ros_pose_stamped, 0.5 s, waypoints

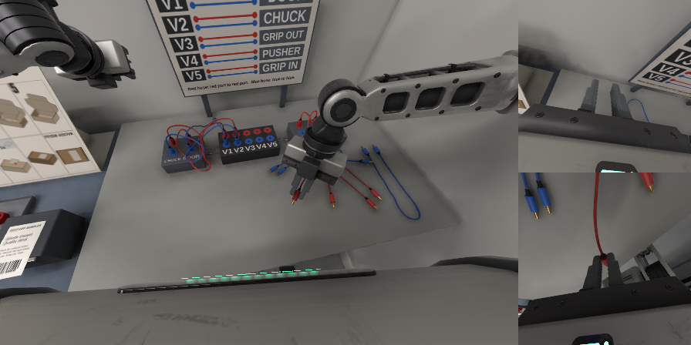R 286 -107 96, -27 18 -95, -55 -83 0, 12. L 555 300 240, 75 13 -64, 17 -98 0, 23. Base. Head -3 57. Camera 109 -4 465, 54 -3 -84, -6 -100 0
right_pose: {position: {x: 0.2862, y: -0.1075, z: 0.0959}, orientation: {x: -0.945, y: 0.283, z: 0.155, w: 0.049}}
right_gripper: {position: 0.0117}
left_pose: {position: {x: 0.5548, y: 0.3003, z: 0.2401}, orientation: {x: -0.903, y: -0.080, z: -0.420, w: 0.037}}
left_gripper: {position: 0.0227}
base: {forward: 0.0000, left: 0.0000, turn_left: 0.000}
head: {pan: -0.059, tilt: 1.001}

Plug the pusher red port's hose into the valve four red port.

right_pose: {position: {x: 0.3743, y: -0.0794, z: 0.1258}, orientation: {x: -0.985, y: 0.152, z: -0.079, w: -0.012}}
right_gripper: {position: 0.0000}
left_pose: {position: {x: 0.5546, y: 0.3002, z: 0.2396}, orientation: {x: -0.903, y: -0.079, z: -0.420, w: 0.036}}
base: {forward: -0.0001, left: 0.0000, turn_left: 0.000}
head: {pan: -0.057, tilt: 0.998}
